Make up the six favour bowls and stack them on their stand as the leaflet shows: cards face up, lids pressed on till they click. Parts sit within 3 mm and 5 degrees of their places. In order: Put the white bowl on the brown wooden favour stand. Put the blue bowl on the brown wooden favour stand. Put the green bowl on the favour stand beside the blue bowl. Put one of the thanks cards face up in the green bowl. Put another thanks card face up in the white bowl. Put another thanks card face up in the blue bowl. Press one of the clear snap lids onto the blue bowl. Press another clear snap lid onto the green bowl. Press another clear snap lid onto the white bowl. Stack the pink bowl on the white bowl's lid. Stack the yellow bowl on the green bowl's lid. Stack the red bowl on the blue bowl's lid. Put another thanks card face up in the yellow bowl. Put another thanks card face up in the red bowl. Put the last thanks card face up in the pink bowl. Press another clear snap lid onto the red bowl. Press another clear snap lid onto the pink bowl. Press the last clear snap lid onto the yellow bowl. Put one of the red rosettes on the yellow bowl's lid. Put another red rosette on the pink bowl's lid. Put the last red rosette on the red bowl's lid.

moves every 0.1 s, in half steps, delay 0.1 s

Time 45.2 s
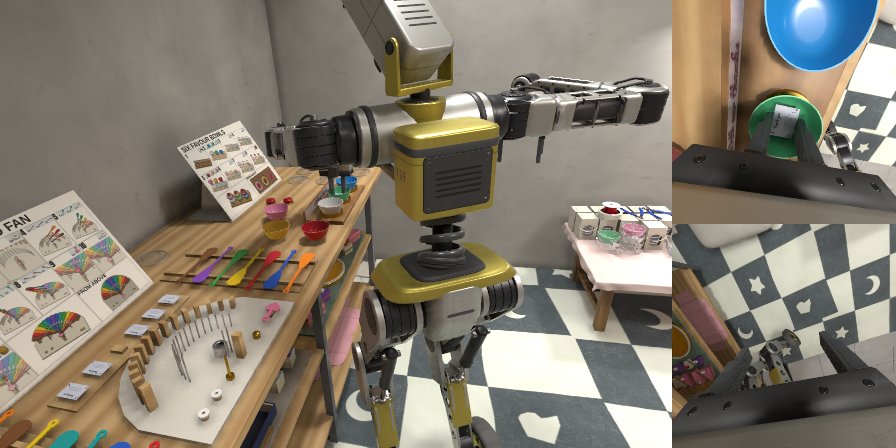C525 R626597545500600500592500461095e665548485 L487629584500600500596500474031e454561522

L501504498500500500514
hold
L500500500500500500493
hold
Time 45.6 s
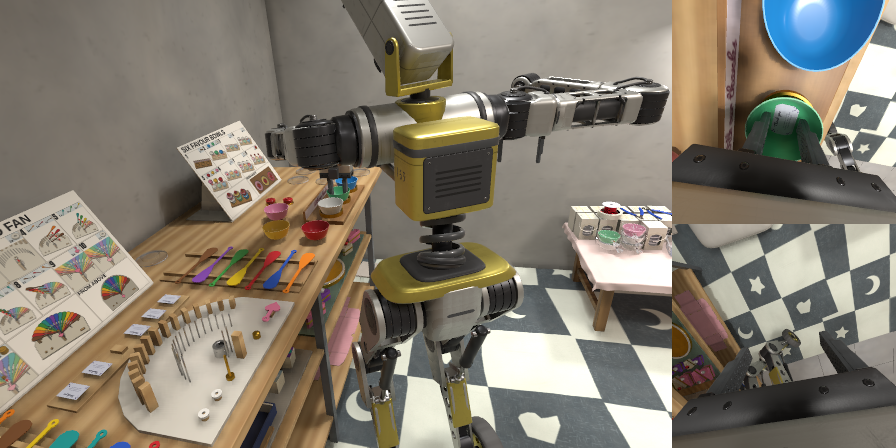C525 R626597545500600500592500461095e665548485 L487630584500600500596500474038e454561522

L500500500500500500492
hold
L500500500500500500503
hold
hold
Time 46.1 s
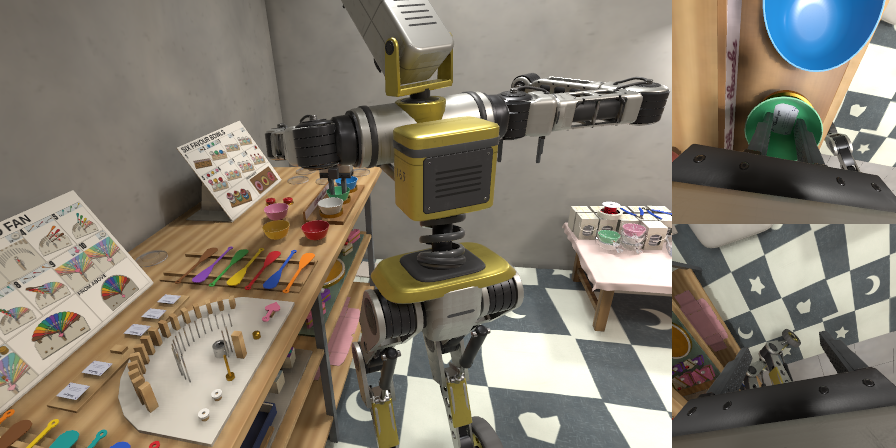C525 R626597545500600500592500461095e665548485 L487630584500600500596500474033e454561522

hold
L500484500
L498464499
L493440493500498500500
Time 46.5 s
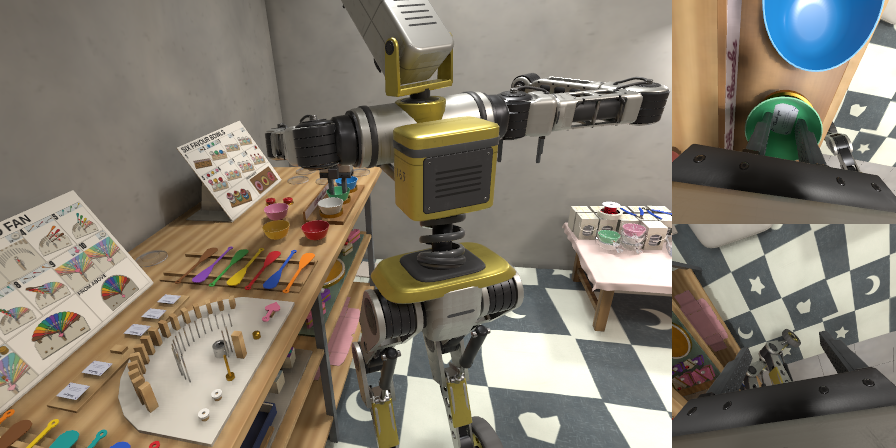C525 R626597545500600500592500461095e665548485 L487628584500600500596500474033e453560522

L483432479500494500500
L462450456500488500500
L443478431498482499507
L431494416498480499500
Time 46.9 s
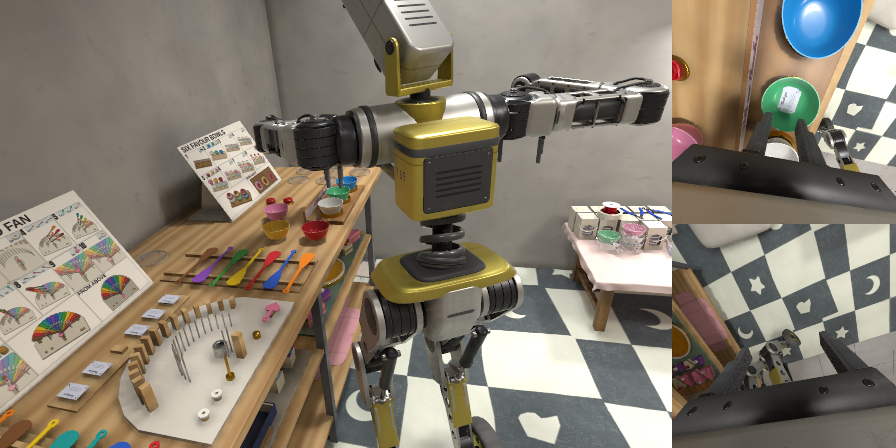C525 R626597545500600500592500461095e665549485 L482617578500600500598500480033e440554515

L427498411500480500500
L425502410500478500500
L425504410498478499500
L428502409498478499500
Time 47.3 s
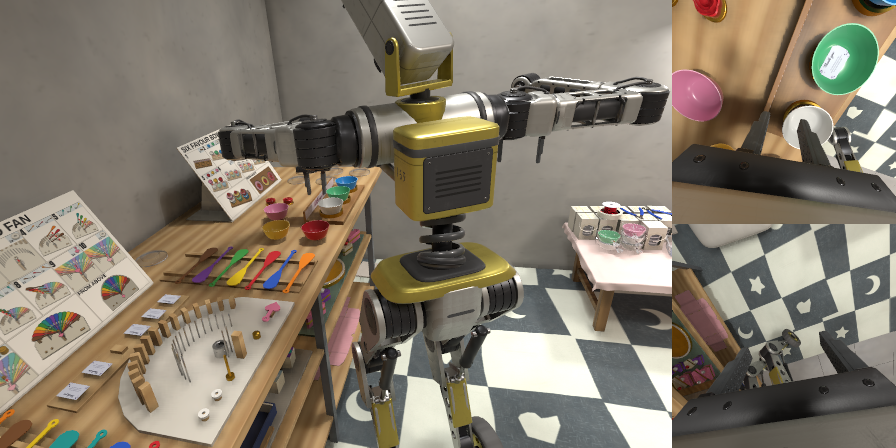C525 R626597545500600500592500461095e665549485 L466616559500600501600500495040e422554498

L428502409497478501500e445486406
L429502408497478501500
L431502409498478499500
L432502407498478499500
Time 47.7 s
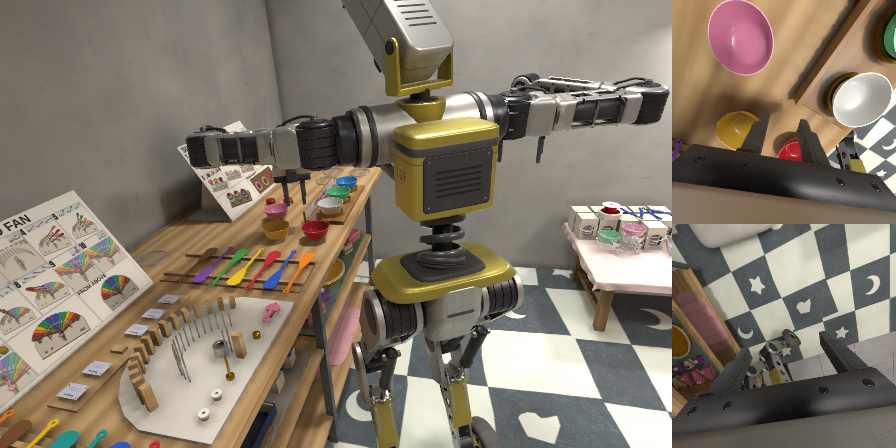C525 R626597545500600500592500461095e665549485 L451616540500600501599500511040e412552476

L432502407498478499500
L432500407499478502500
L433500405499480502500
L436500405498480499500
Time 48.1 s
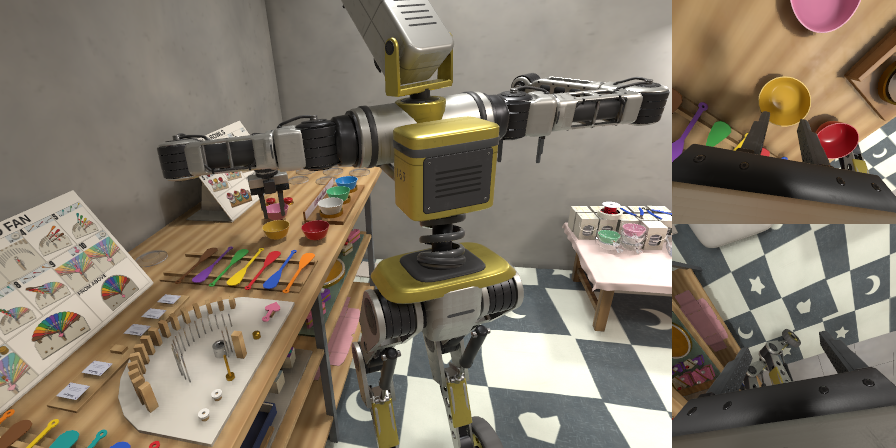C525 R626597545500600500592500461095e665549485 L436616521500600501596500527040e408550451

L436502405498478499500
L437500406499478502500
L439500404499478502500
L440500403500478500500
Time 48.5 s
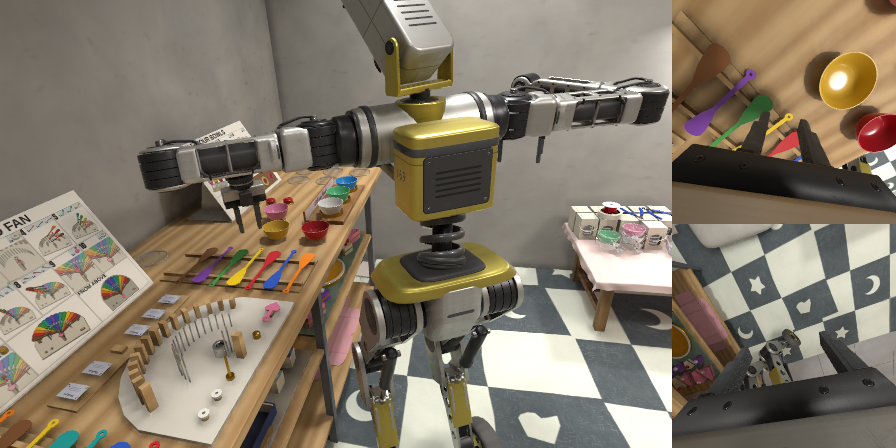C525 R626597545500600500592500461095e665549485 L422616500500600500591500542040e413546428

L441502401500478500500e548488405
L444500400498478499500e552492414
L445500402498478499500e553490423
L446500400499478502500e555488435
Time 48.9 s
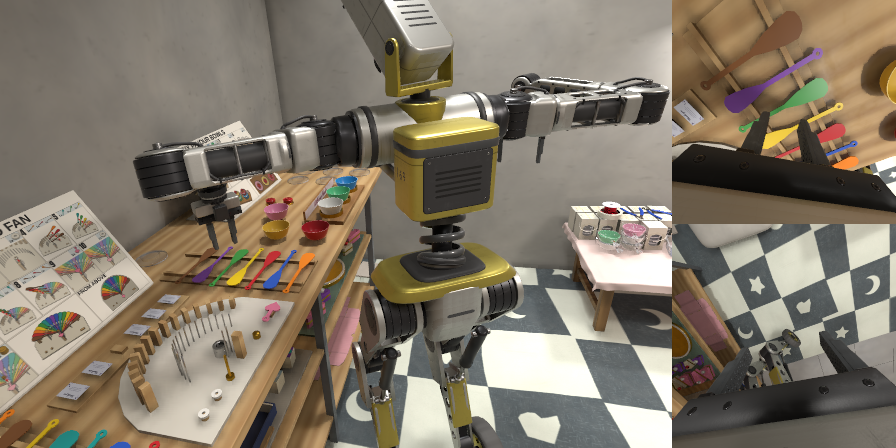C525 R626597545500600500592500461095e665548485 L410616480501600500583499556040e424544409

L446502400499480502500e554488440
L447500398500480500500e553492449
L447500398500478500500e545492460
L448502397497478501500e541498467
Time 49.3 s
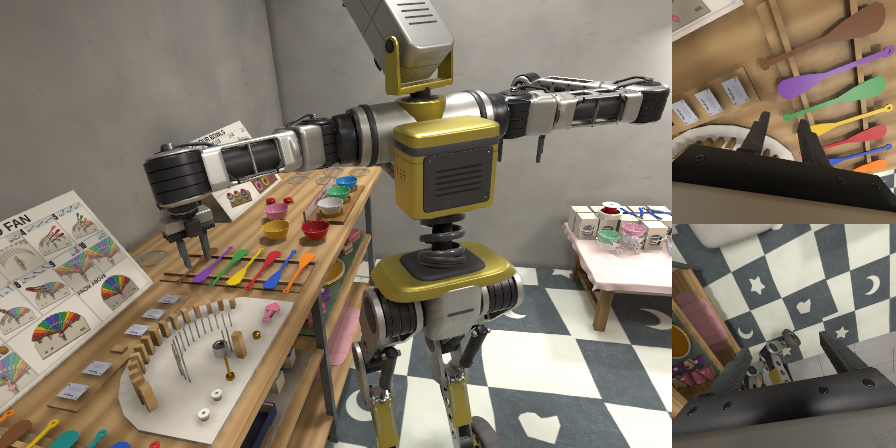C525 R626597545500600500592500461095e665548484 L398617458500600501573499568040e435542397

L451500396500478500500
L454500395500478500500
L454498395499478502500
L453500397499478502500e518508488
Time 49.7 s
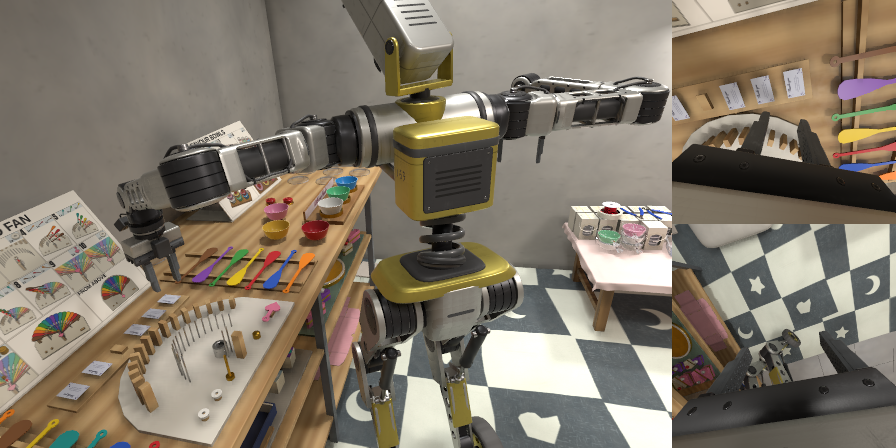C525 R626597545500600500592500461095e665548484 L388616436501600501561499579040e442541392

L454502395500478500500e510512492
L457504395500480500500e505510496
L457504395497480501500e500512500
L457508395499478502500e489518505
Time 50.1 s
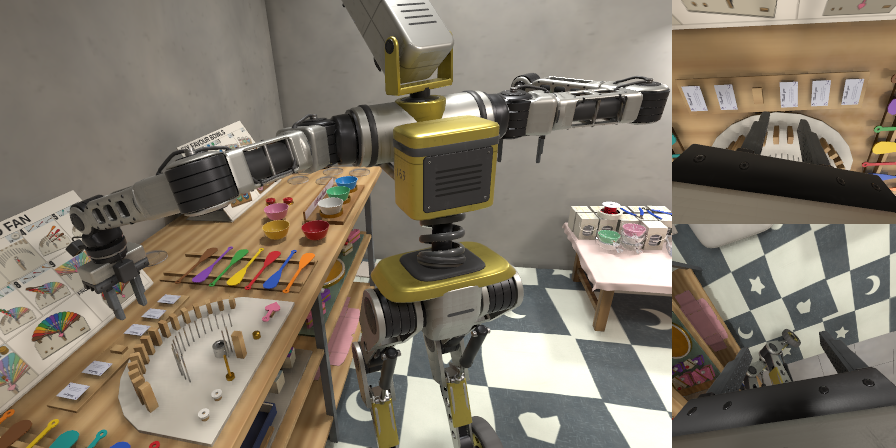C525 R626597545500600500592500461095e665548484 L378617414500600501548499588040e443544391

L456516396500478500500e480522513
L459518399500480500500e472526517
L462516405499482502500e465528525
L470512425497486501500e468524527
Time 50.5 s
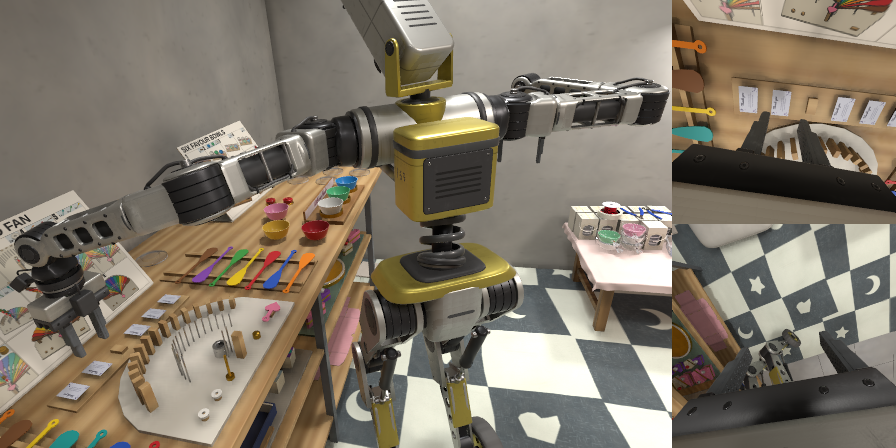C525 R626597545500600500592500461095e665549485 L369620392501600501534499594040e438549395

L479510452497490501500
L490506479
hold
hold
